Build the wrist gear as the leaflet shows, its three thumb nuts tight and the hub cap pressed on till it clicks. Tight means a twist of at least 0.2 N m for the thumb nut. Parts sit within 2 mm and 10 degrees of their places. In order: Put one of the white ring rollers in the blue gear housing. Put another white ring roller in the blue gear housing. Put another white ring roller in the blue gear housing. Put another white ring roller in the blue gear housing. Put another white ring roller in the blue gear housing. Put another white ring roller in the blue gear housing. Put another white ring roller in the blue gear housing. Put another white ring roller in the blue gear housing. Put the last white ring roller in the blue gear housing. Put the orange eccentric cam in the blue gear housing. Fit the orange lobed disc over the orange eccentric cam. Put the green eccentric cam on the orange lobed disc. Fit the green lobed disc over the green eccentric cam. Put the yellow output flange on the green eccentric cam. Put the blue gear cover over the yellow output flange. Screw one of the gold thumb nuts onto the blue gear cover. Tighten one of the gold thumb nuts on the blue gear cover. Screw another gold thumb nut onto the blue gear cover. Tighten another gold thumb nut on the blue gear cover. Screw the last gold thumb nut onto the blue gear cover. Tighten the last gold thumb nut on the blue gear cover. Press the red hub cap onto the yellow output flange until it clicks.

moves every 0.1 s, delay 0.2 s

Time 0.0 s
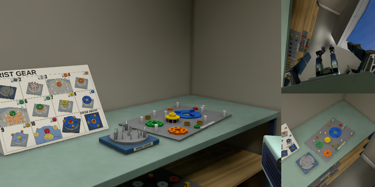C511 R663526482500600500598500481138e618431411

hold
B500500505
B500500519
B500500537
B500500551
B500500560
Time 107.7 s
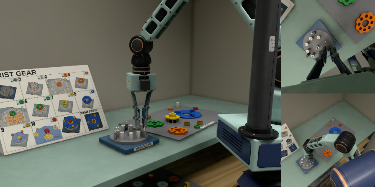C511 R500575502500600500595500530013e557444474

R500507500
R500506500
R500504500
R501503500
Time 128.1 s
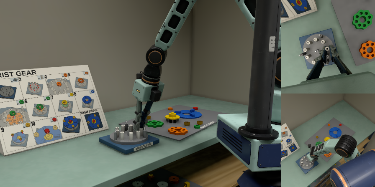C511 R498579508479595522574501567013e557441467

hold
R499500501501500500514
R499500501501500500507
hold
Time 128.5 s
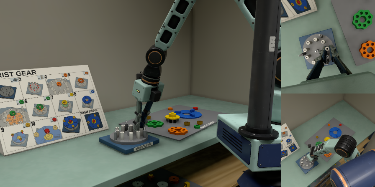C511 R498579508479595523574500567013e556441466

hold
R500499500
R500497500
R501494500
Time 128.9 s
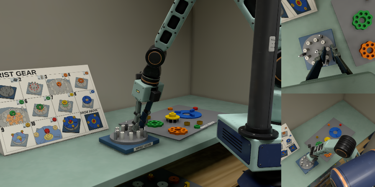C511 R498579508479595523574500567020e556441466

R502491500
R501487500
R500484499
R499484499
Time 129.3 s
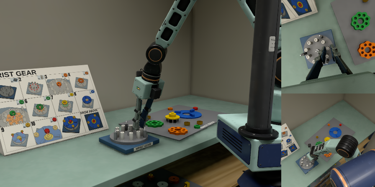C511 R498576508479595523574500567020e558440466

R499487500
R499491501
R499494501
R499497500
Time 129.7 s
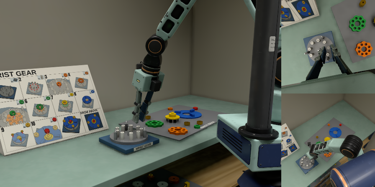C511 R498569508479595523574500567020e563437464

hold
R500500499
hold
hold
hold
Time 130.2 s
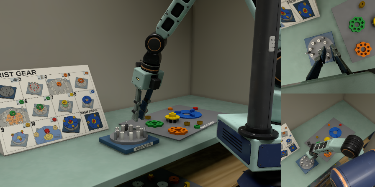C511 R498569508479595523574500567020e564437464

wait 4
R502500506499500500516
R505500513
R510500523499501499500
R513500531
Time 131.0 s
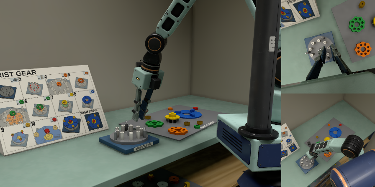C511 R498569508479595523574500567020e564437465

R514499539499502499500
R515499543498502499500
R515500543498502499500
R515501541499502499500
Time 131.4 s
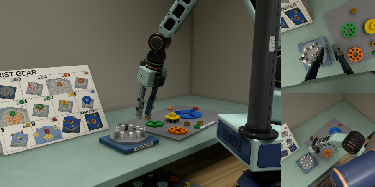C511 R503568521481596521575500566036e566438472

R514500541499502499500
R514498543499502499500
R515498543499502499500
R515499542499502499500
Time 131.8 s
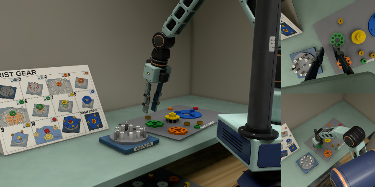C511 R511568543484597519578501563036e570443485

R515500542499502499500
R515501543499502499500
R516502543499502499500
R517503543499502499500
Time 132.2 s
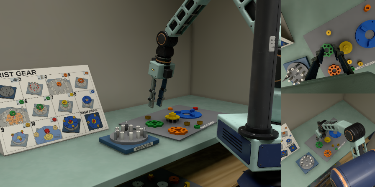C511 R517568559485597517579501561036e572447493

R517501541500502499500
R516500540500502499500
R513502539500501499500
R510505537500501499500
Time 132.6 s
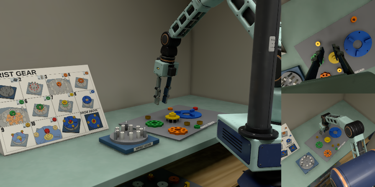C511 R524569578488598515581501559036e574455504

R510506537500501499500
R512507537500502499500
R514508536
R514508535500501500500
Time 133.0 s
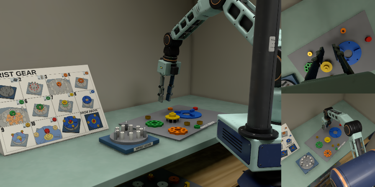C511 R529570595489598514582501557036e574466514

R512508532499501500500
R510509530500501499500
R507511523500501499500
R504513515
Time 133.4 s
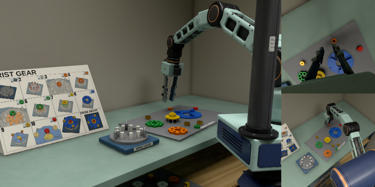C511 R536574612491599512583501556036e574485525

R502514507
R501514502
R501513500
R501513500
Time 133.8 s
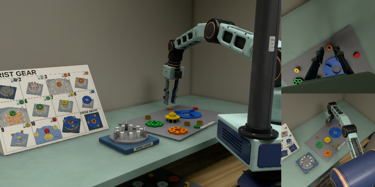C511 R537579617491599512583501555036e574493528

R501511500
R501508500
R500504500
R500502500
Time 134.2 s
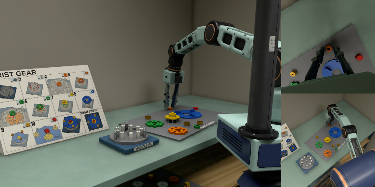C511 R538585617491599512583500555036e574495528

R500501499
hold
hold
hold
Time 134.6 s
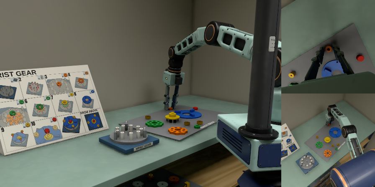C511 R538586617491599513583500555036e574495528

R500500500500500500485
hold
hold
hold
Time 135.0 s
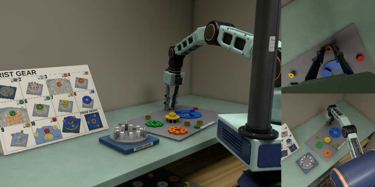C511 R538586617491599513584500555028e574495528

hold
R500500500500500500494
hold
hold
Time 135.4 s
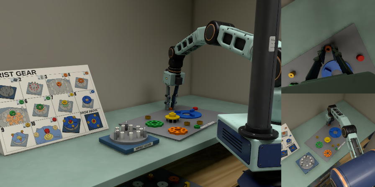C511 R538586617491599513584500555025e574495528

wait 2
R500496500
R500492500
R500487498500501500500
R499483495500502500500
R495480486500504500500
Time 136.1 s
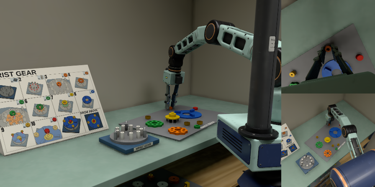C511 R538584617491599513583500555025e574494528

R490481477500506500500
R487482470499508500500
R486484465499509500500
R484484462499510499500
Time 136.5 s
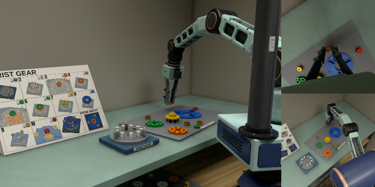C511 R535576609492599514587500549025e573478521

R484486461499510499500
R483491461499509500500
R483497462499509500500
R483499463499509500500
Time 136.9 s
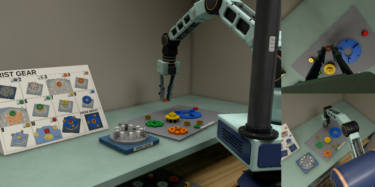C511 R528569593494599515594500535025e569463510

R484500462500508499500
R485499461500507499500
R484499460499508500500
R483498460499508500500
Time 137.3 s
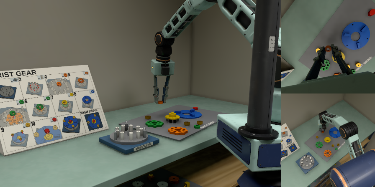C511 R522569578496599515597500524025e565457502

R482497460499508500500
R483498461500508500500
R483500462500508500500
R483501463499508499500
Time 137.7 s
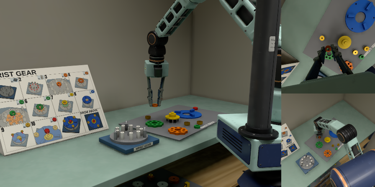C511 R513568558498599515599501510025e560450489

R482501462499508499500
R483500461500508500500
R485499459500508500500
R485499460499508500500
